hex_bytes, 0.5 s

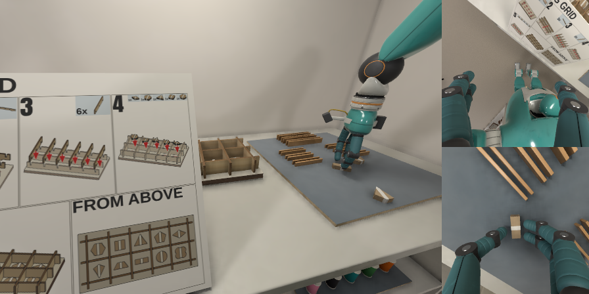R 356 224 391, 0 100 0, 46 0 89, 26, tips 0 -22 146, 12 21 147, -12 21 147. L -273 -191 -41, 0 100 0, 70 0 72, 126, tips 0 75 145, 12 -74 147, -12 -74 147. Base. Head -46 25. Camera 264, 0 42 91, 100 0 0

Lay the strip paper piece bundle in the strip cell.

7F68008B3800800800CAD800800800800800800800800800800800800800800800000800800800800800800800800800800800800800800
